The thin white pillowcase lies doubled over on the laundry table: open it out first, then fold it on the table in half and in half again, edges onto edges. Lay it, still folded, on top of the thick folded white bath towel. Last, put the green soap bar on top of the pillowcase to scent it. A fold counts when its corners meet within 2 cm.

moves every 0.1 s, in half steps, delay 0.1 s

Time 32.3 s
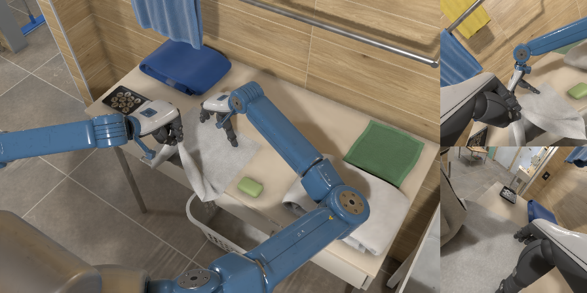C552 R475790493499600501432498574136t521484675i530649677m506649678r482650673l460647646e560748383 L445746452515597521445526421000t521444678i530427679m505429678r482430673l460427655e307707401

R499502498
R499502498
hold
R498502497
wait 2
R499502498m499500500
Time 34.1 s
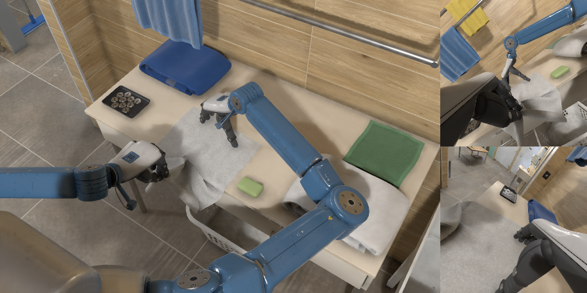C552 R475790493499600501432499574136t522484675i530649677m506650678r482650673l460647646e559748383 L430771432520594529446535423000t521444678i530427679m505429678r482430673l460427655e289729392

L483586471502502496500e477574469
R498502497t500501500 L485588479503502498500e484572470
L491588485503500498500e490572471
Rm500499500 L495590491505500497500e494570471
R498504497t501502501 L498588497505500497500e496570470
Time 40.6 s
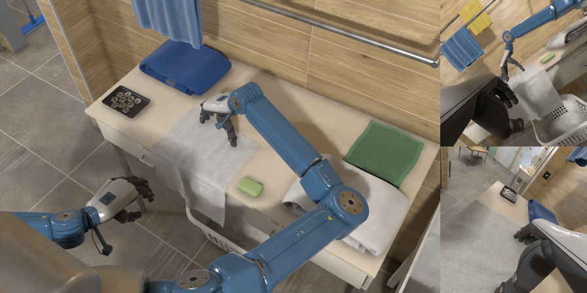C552 R475790493499600501432499574136t522488675i530649677m506649677r482650673l460647646e559748383 L414788417525590535448543426040t522464677i530403678m505403678r482402673l461399655e271745374

hold
R498504497t499501500
Rm500500501
hold
hold
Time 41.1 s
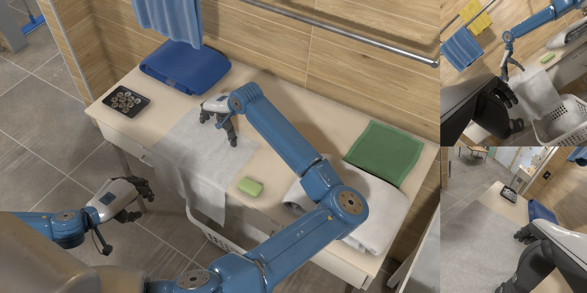C552 R475790493499600501432499574136t522488675i530649677m506650678r482650673l460647646e559748383 L414788417525590535448543426040t522464677i530403678m505403678r482402673l461399655e271745374

R499504498
Rt500502501
Rt500501500
Rm500499500
Rt500501500
hold
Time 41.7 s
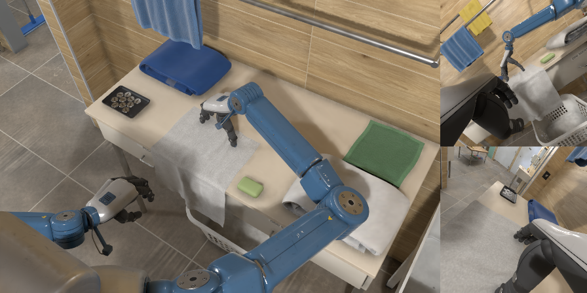C552 R475790493499600501432498574136t522488675i530649677m506649678r482650673l460647646e559748383 L414788417525590535448543426040t522464677i530403678m505403678r482402673l461399655e271745374

hold
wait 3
R507504503
R518504515
R531504525
R538504533
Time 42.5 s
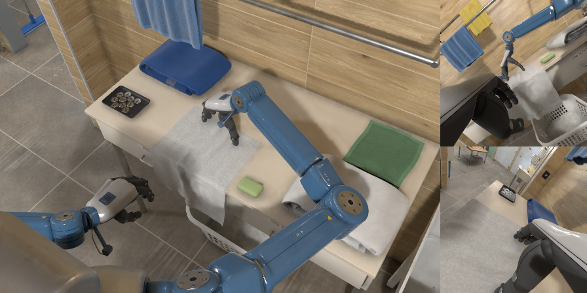C552 R479790496499600501432499573136t523488675i530649677m506649678r482650673l460647646e559748383 L414788417525590535448543426040t522464677i530403678m505403678r482402673l461399655e271745374

R541504538
R538504540
R536504541
R535504542
R534504545m499500500
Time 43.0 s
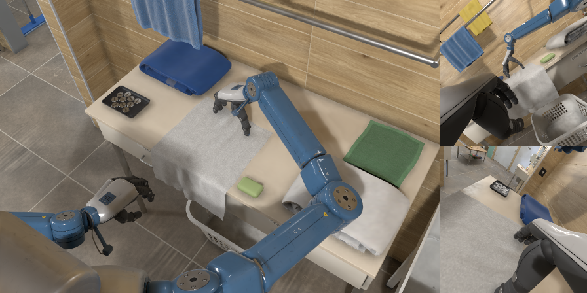C552 R489790508498600500432499573136t523487675i530649677m506649678r482650673l460647646e555748388 L414788417524590535448543426040t522464677i530403678m505403678r482402673l461399655e271745374

R534504545t498502500
R533504543
R533504543
R534504545503502498500
R534504545m499499501
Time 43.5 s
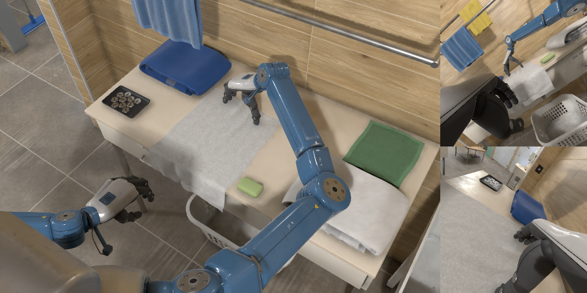C552 R498790520498600500432499574136t522488674i530649677m506650678r482650673l460647646e548747395 L414788417524590535448543426040t522464677i530403678m505403678r482402673l461399655e271745374

R533504543
R531504544
R532504546
R534504545t499502501
R531504540
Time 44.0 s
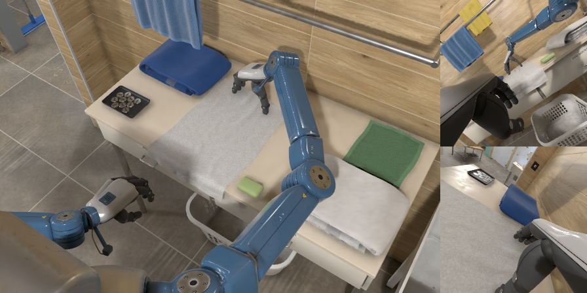C552 R507790533498600500432498574136t522487674i530649677m505650678r482650673l460647646e538743405 L414788417524590535448543426040t522464677i530403678m505403678r482402673l461399655e271745374

R525504534m500498500
R518504522
R508504509
hold
hold
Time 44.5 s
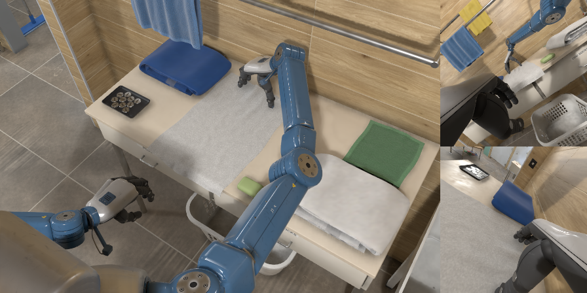C552 R511790539499600501433499574136t522488675i530649677m505648678r482650673l460647646e532740410 L414788417525590535448543426040t522464677i530403678m505403678r482402673l461399655e271745374

Rm501500500
hold
R500504496501500502500
Rm500501500
hold
hold
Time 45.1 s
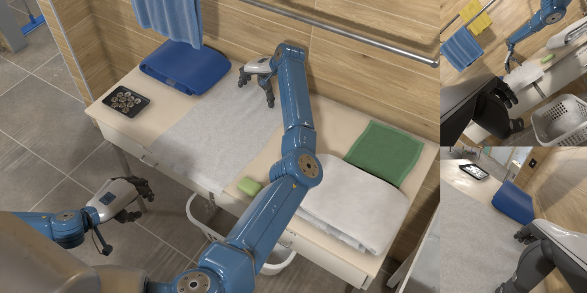C552 R511790539499600501433499574136t522488675i530649677m506649678r482650673l460647646e533740409 L414788417525590535448543426040t522464677i530403678m505403678r482402673l461399655e271745374

hold
R499504498
hold
Rm499500500
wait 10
Rt500501500
R501504497
R502504503503496501500
R505504509503494501500m501500500
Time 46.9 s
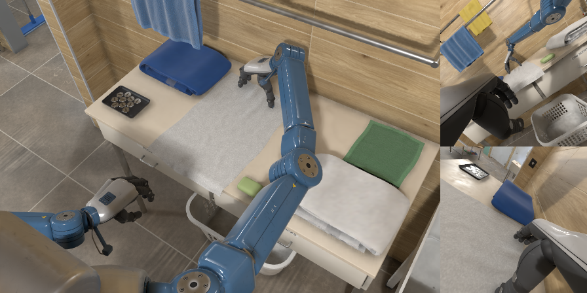C552 R511790539499600501432499574136t523488675i530649677m505649678r482650673l460647646e531739410 L414788417525590535448543426040t522464677i530403678m505403678r482402673l461399655e271745374

R505504513503492501500
R506504510503494501500t498502501
R502504503
Rm499500500
Rt497503500
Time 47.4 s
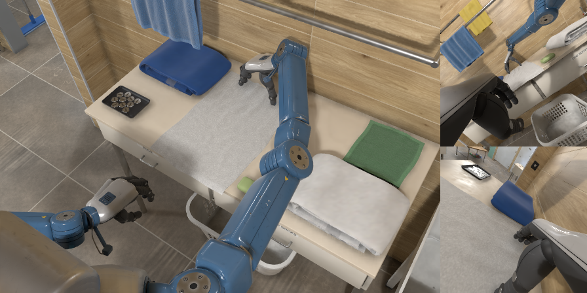C552 R512790542499600501429499571136t523486675i530649677m506649678r482650673l460647646e526735414 L414788417525590535448543426040t522464677i530403678m505403678r482402673l461399655e271745374

Rt497503500
hold
R498494497500500500500t498504501
R500480496501500502500
R499468494504498502500t499501501
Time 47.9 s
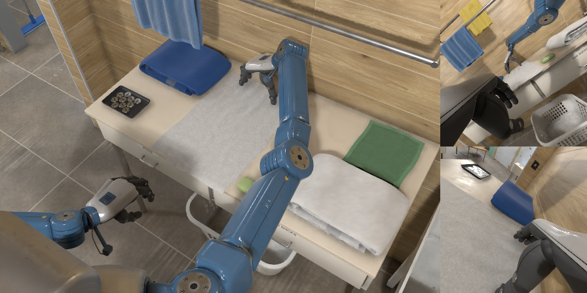C552 R513790542499600501429499571136t520489675i530649677m505650678r482650673l460647646e526735414 L414788417524590535448543426040t522464677i530403678m505403678r482402673l461399655e271745374

R500472493t501497501
Rt501496500
R498496497t501496499
hold
hold
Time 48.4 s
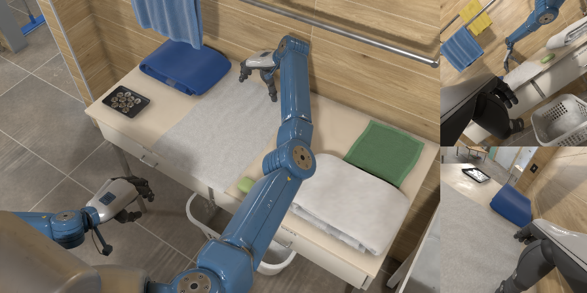C552 R513786542498600502429497570136t521486675i530649677m505649678r482650673l460647646e528735414 L414788417525590535448543426040t522464677i530403678m505403678r482402673l461399655e271745373

hold
R497494495
R496494493
hold
hold
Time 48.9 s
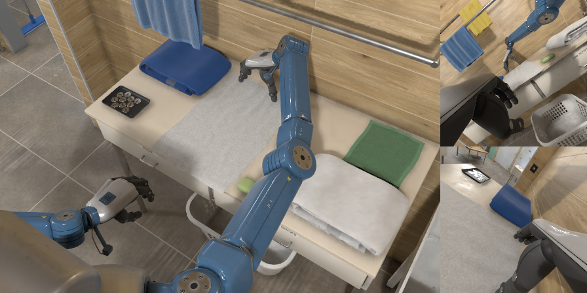C552 R512786542499600502429497570136t521485675i530649677m505649678r482650673l460647646e528735413 L414788417525590535448543426040t522464677i530403678m505403678r482402673l461399655e271745374

hold
hold
hold
R501490490500506500500t500509502i500498501m500497500r500498500l500498501 L498486513498500501500
R503484482500514500500t500512502i500495501m500494500r500494500l500496502 L496472528497500502500
R505478474501518502500t500514501i500491501m500491500r500491500l500494503 L496462540495500503500
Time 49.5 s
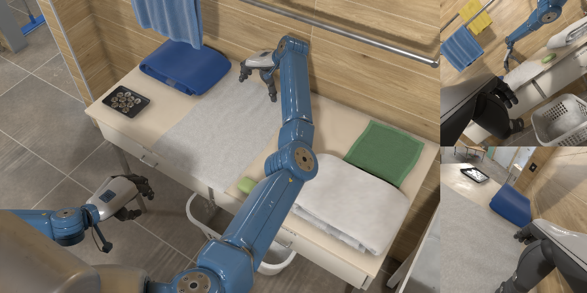C552 R513784540499600502433498574132t521492676i530644678m505647678r482647673l460645647e532737411 L414785420524591534447541426040t522464677i530403678m505403678r482402673l461399655e271742375

R505474469501518502500t500512500i500492500m500490500r500490500l500494503 L494458545495500503500e501446518
R505472469500520500500t500511500i500494499m500489500r500490500 L493452551495500503500e501440518
R503472470498522501500t500511500i500494499m500489500r500489500l500497502 L491452552495498503500e504440519
R504474467499524503500t500511500i500492499m500489500r500489500l500496502 L492454553495498503500
R504474467499524503500t500511500i500490500m500489500r500489500l501496502 L496454556495500503500
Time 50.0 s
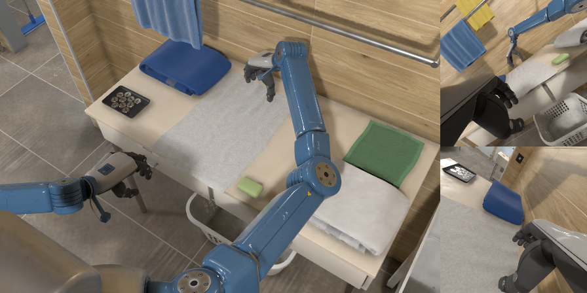C552 R515778533499600503449497586098t521511677i530631678m505629678r482630673l460638651e546740400 L413774434521594528447535423040t522464677i530403678m505403678r482402673l461399655e272726380

R503478466498522501500t500511500i500490500m500489500r500490500l501494503 L503458559496500505500
R501480467498522501500t500510500i500490500m500489500r500490500l501492503 L506464561496500505500e527454526
R503484466500522500500t500508500i500490500m500489500r500489500l500491503 L509470562495500503500e529464525
R500484465500522500500t500508500i500489500m500490500r500489500l500492502 L515474563497500502500
R496486463498522501500t500507500i500489500m500490500r500489500l500492501 L519480563498498504500
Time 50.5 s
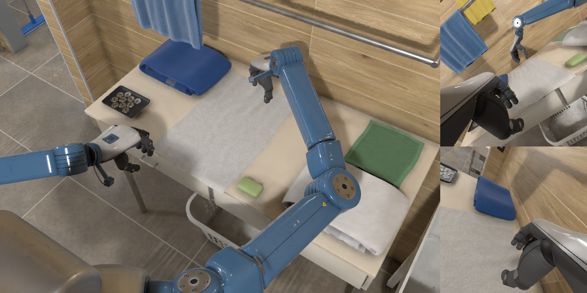C552 R516773524500600504470496595067t521525677i530615678m506612678r482613673l461625655e556739390 L415765452517596523445528422040t522464677i530403678m505403678r482402673l461399655e279715386

R496492463498522501500t500508500i500489500m500489500r500489500l500492500 L524488563496498505500e549478536
R498494462498522501500t500508500i500489500m500489500r500489500l500491500 L528494562497500502500e554480533
R497496460498522501500t500501500i500490500m500495500r500495500l500490500 L532496562497500502500
R495496461498522501500t500502500i500495500m500496500r500496500l500490500 L531500560498498504500
R493498460498522501500t500500499i500499500m500499500l500489500 L533500559498498504500
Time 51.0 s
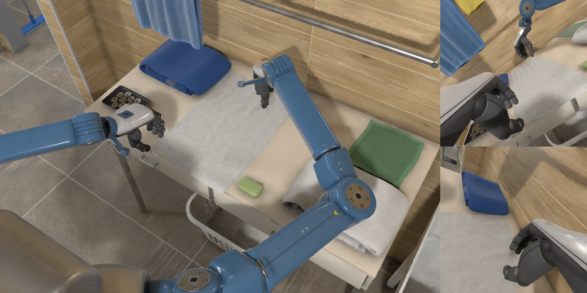C552 R515773514499600504492496600045t521533677i530599678m506599678r482600673l461610655e563739382 L423764469513598517444521420040t522464677i530403678m505403678r482402673l461399655e293709395

R494498459497522499500t501509498i500497499m500497499l500491500 L533504559498500504500
R494498459497522499500t500501500i500498500m500499500l500501500 L534504561499500503500
R495498461497522499500t500500501l500501500 L536504560499498503500
R495498461497522499500t500505499i500496499m500498500l500498500 L537506557497498502500e571502525
R495498461497522499500t500499500i501500500m500500501e506496494 L538508556498498504500e576502522
